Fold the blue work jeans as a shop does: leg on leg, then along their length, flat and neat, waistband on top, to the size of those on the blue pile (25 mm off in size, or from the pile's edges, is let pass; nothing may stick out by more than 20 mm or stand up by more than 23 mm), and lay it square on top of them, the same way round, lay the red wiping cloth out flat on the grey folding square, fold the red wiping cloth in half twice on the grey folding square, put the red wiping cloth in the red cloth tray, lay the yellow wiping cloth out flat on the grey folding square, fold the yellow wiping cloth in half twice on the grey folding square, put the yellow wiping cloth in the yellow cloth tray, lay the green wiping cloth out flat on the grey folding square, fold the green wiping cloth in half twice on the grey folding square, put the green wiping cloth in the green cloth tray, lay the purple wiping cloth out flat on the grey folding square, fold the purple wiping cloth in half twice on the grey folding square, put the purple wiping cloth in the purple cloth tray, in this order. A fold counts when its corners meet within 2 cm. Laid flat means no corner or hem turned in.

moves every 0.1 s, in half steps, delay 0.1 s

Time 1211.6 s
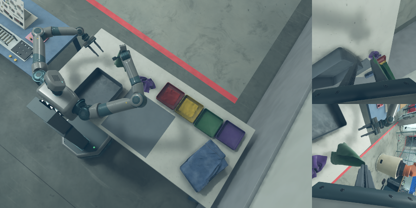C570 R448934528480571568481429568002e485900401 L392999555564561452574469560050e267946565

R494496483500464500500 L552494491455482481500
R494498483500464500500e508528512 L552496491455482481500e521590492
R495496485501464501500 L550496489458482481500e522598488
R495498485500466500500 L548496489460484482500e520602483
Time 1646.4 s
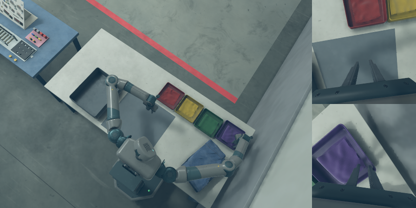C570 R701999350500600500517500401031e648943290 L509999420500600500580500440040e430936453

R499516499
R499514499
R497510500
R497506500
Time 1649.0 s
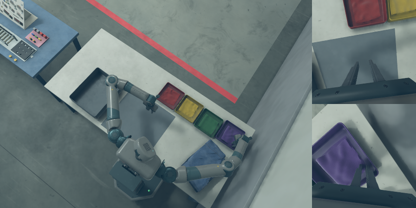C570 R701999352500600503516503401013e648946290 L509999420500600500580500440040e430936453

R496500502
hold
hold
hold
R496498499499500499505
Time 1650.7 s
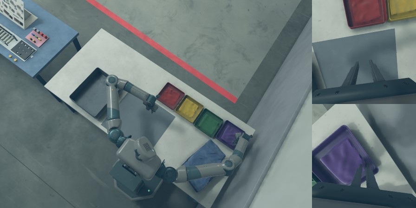C570 R701999353500600500516500401014e648944291 L509999420500600500580500440040e430936453

R495488506
hold
hold
R497496500
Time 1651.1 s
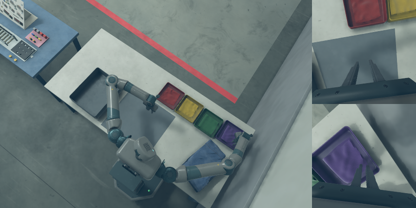C570 R701999355500600500516500401014e648942293 L509999420500600500580500440040e430936453

hold
hold
R497496500500500500517
R497496500500500500535
R499494501
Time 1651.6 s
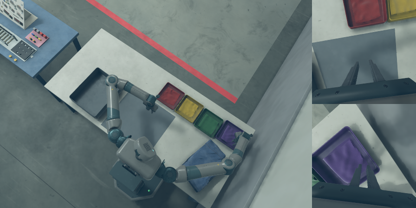C570 R701999355500600500516500401035e648942293 L509999420500600500580500440040e430936453

R499494501500500500506
R499496501
R497500503500500500505
R497506503503500500500
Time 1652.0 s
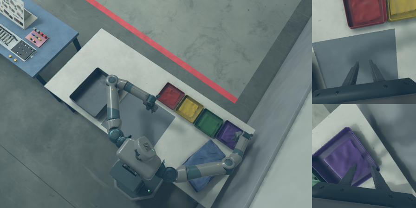C570 R701999355500600500516500401060e648942293 L509999420500600500580500440040e430936453

R497510503503500500504
R499512501
R497514500503500500500
R496516502
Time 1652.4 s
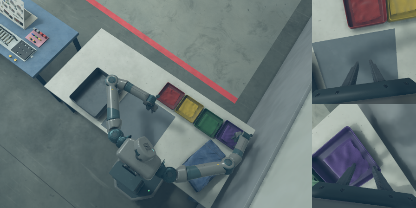C570 R701999356500600501516501401064e648943294 L509999420500600500580500440040e430936453

R496518502
R496518502
R496518502503500500503
R496516499
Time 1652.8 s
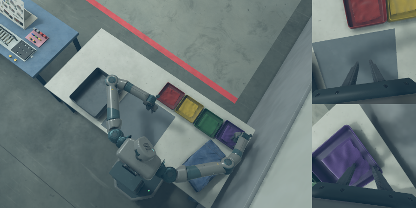C570 R701999356500600502516502401067e648945294 L509999420500600500580500440040e430936453

R497514497503500500496
R497508497500500500500
hold
hold
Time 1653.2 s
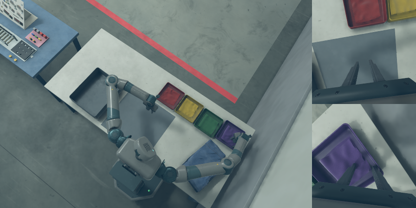C570 R701999356500600503516503401063e648947294 L509999420500600500580500440040e430936453

hold
hold
R499500499500500500496
hold
R499500501500500500497
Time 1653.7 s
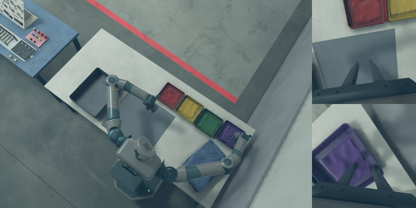C570 R701999356500600503516503401059e648947294 L509999420500600500580500440040e430936453

hold
R497500503499500499497
hold
R497500503496500499500
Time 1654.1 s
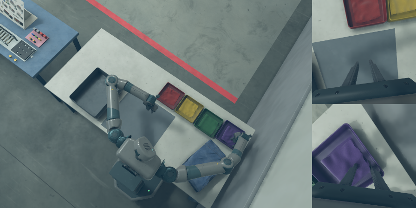C570 R701999357499600504516504401053e648947295 L509999420500600500580500440040e430936453

R497498503496500499500
R497498503494500497497
R496498502494500497500
R496498502491500498497
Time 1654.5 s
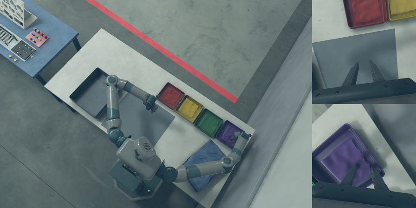C570 R701999357500600502516502401050e647947296 L509999420500600500580500440040e430936453

R496498502
R497498503491500498497
R497498503493500499500
R497498503493500499500
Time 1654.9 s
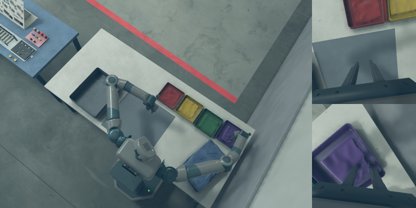C570 R700999358501600498516498401044e647947299 L509999420500600500580500440040e430936453

hold
hold
hold
R497500497500500500505
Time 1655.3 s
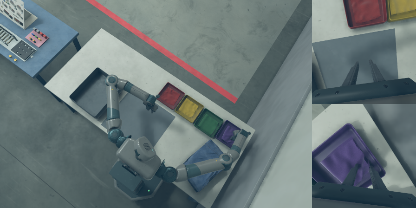C570 R700999358501600495516495401044e646947301 L509999420500600500580500440040e430936453

hold
R497500497500500500497
hold
hold
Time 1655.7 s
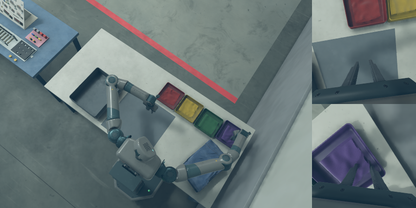C570 R700999358501600496516496401046e646947301 L509999420500600500580500440040e430936453

hold
R499500499499500499497
hold
R497500500
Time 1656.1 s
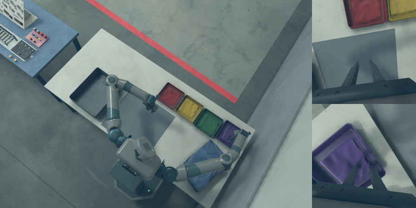C570 R700999358501600496516496401043e646947301 L509999420500600500580500440040e430936453

hold
R497500500500500500497
hold
R497502500
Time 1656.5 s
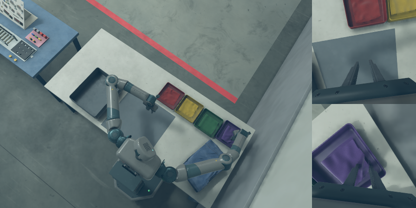C570 R700999358501600495516495401040e646947301 L509999420500600500580500440040e430936453

hold
R497500503499500499497
R496500504
R496500504499500499497
R496500504
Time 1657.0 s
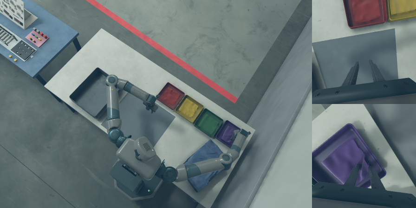C570 R700999359501600495516495401037e646947302 L509999420500600500580500440040e430936453

R497500503
R497500503497500500500
R497500503497500500497
hold
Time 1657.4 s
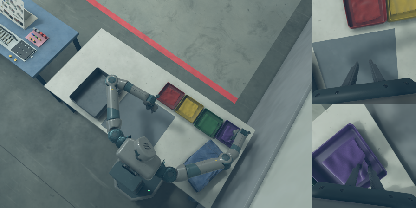C570 R700999359501600495516495401034e646947303 L509999420500600500580500440040e430936453

R496502502
R496502499499500499500
R496502499
hold
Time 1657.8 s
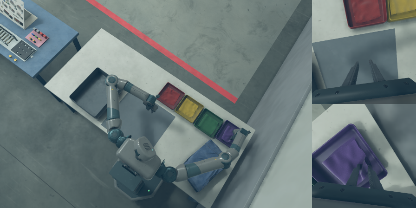C570 R700999360501600494516494402031e646948304 L509999420500600500580500440040e430936453

hold
hold
R496502499500500500505
R497502497
R498502496500500500505
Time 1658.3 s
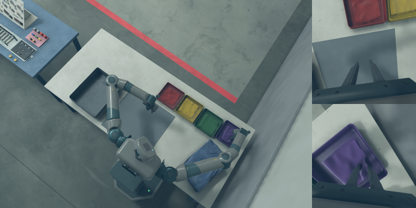C570 R700999360501600494516494402036e646948304 L509999420500600500580500440040e430936453

R498502493501500501500
R498502490503500500505
R499502489504500501500
R499502489503500500504
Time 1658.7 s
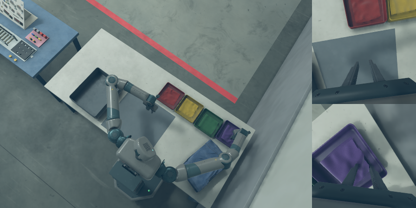C570 R700999359501600495516495401046e646948303 L509999420500600500580500440040e430936453

R499502489
R499500489500500500505
R499500486
R499500486499498499505
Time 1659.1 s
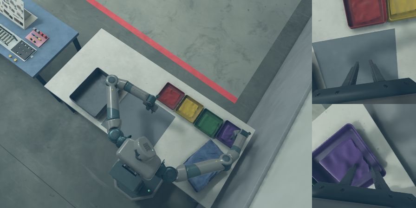C570 R700999358501600497516497401055e647947300 L509999420500600500580500440040e430936453

hold
R499500489496500499504
hold
R500500492
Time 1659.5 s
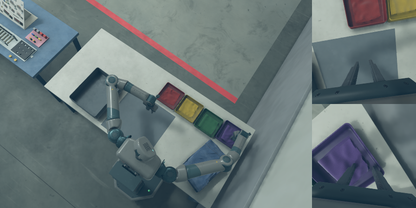C570 R701999357501600497517496401064e647947299 L509999420500600500580500440040e430936453

hold
hold
R498496496
R497490497
R497480497
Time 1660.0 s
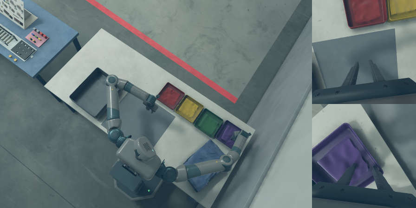C570 R701999356501600495516495401064e647947299 L509999420500600500580500440040e430936453

R499470499e499482507
R499462499
R497458497500500500506
R498450496
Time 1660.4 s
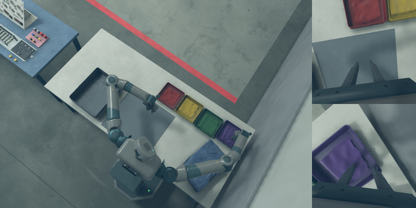C570 R701999356501600495516495401064e647944299 L509999420500600500580500440040e430936453

R498444490501500501500
R499436486503500500500
R499436483
R499440486503500500500
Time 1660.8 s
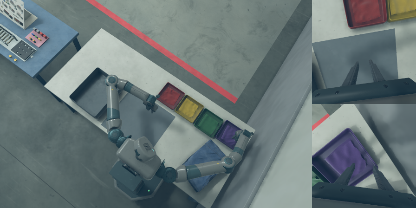C570 R701999355501600496516496401070e648940295 L509999420500600500580500440040e430936453

R498454487
R498470493
R497484494
hold
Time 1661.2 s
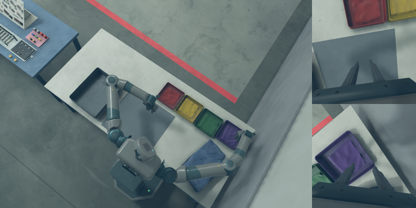C570 R701999353501600497516497401070e648936291 L509999420500600500580500440040e430936453

hold
hold
R490480502500498500511 L497496500500500500510
R483460504500498500522e497476497 L497494500500500500520
R471430508503496500500 L497488500
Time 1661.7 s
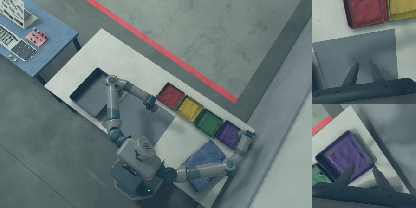C570 R701999353501600497516497401078e648936291 L509999420500600500580500440042e430936453

R459406512503496500511 L497484497500500500510
R448388518504496501500 L497480497
R443384521504494501508e494444483 L497478497500500500509
R437398521504494501500 L497478500
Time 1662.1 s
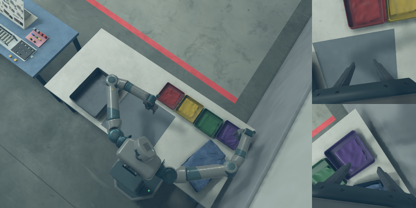C570 R696999355501600498518498402103e648929287 L509999420499600500580500440070e430935452

R433418520501492501500 L497476500500500500505
R423438522501490501500 L497476500
R415452525501488501504 L497476500500500500506
R401458526501486501500e496472496 L499476499
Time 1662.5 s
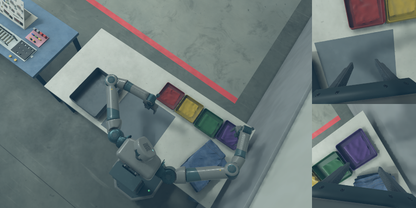C570 R686998358501600500522500403111e647921283 L509999420500600500580500440084e430933452

R387462526499484501500 L500474497500500500505
R374462528499482501500 L500472497
R364466530499482501504 L499472499501500499506
R358470531501480501500e492474515 L499472499
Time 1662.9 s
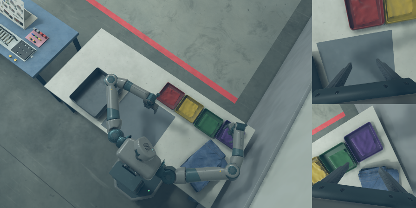C570 R670992363501600500530500405115e646917281 L509999420499600500580500440095e430931452

R354474529501480501500 L497472500500500500505
R353476531500480503500 L497472500
R351478532499480501503 L497472500500500500506
R359478533499480501500e487470550 L497474500
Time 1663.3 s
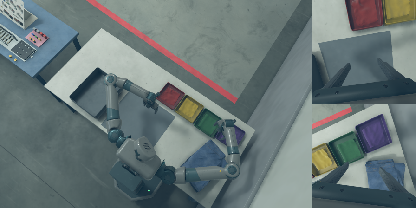C570 R649988368501600501540500408119e645913283 L509999420500600500580500440106e430929452

R364480533499480501500 L497476500500500500505
R373482530500482503500 L497478500
R381486527500484503504 L499478499500500500505
R396488522501486501500e484476550 L499482499
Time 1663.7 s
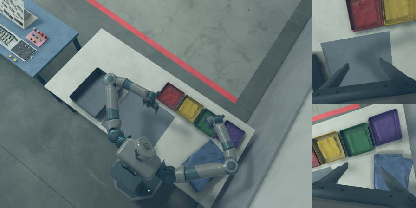C570 R628985374501600500549500413122e643908290 L509995421500600500580500440117e430927451

R413490518501488501500 L499484499500500500506
R434490513501490501500 L499488499
R452492508 L499490499
hold
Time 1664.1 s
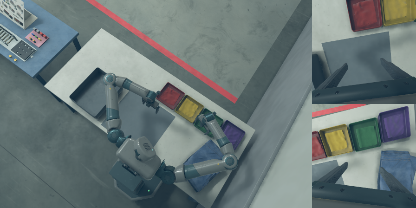C570 R613984377501600501555500417126e640905297 L509993421500600500580500440128e429925451

hold
hold
hold
hold
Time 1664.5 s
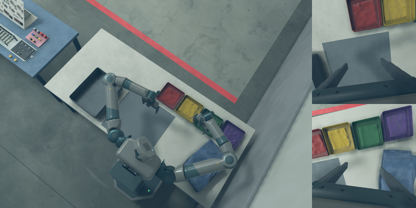C570 R610983378500600501556501417126e640904298 L509992421500600500580500440128e429925451

R499498499
hold
hold
hold
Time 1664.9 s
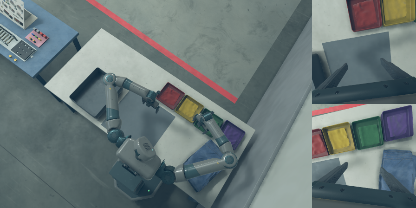C570 R610983378500600501556501417126e640904298 L509992421500600500580500440128e429925451

hold
hold
hold
hold
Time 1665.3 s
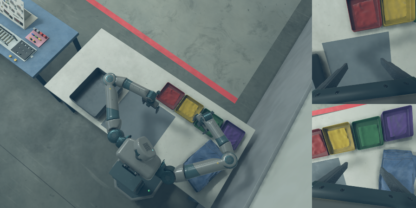C570 R610983378500600501556501417126e640904298 L509992421500600500580500440128e429925451

done
